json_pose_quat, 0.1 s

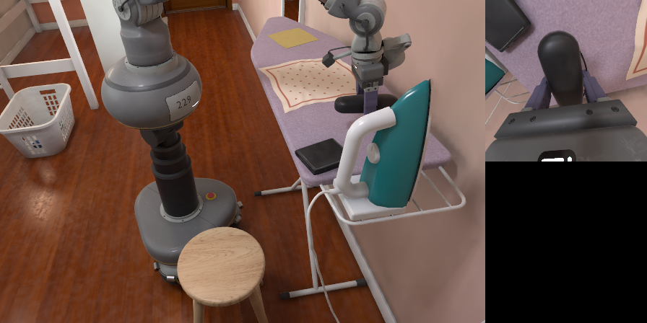R 694 122 963, 12 9 -99, -60 80 0, 59. Camera 916 -675 1449, -47 59 -65, 81 59 -5
{"arm": {"position": [0.694, 0.122, 0.963], "rotation": [0.073, -0.316, 0.946, 0.025], "gripper": 0.059}}

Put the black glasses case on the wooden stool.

{"arm": {"position": [0.683, 0.106, 0.963], "rotation": [0.073, -0.303, 0.950, 0.024], "gripper": 0.050}}
